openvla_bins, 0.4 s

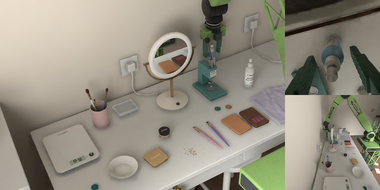R 325 -196 1790, 6 78 63, 88 -34 34, 64. Base. Camera 1019, -9 -80 -59

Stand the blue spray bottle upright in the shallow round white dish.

129 143 139 128 128 128 156 128 128 128
